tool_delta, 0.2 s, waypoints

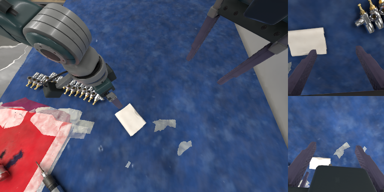R 148 187 147, 0 100 0, 66 0 -75, 80. L -114 326 125, 0 100 0, -64 0 77, 80. Camera 1239, 0 93 36, 100 0 0

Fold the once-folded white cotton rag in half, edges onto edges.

done
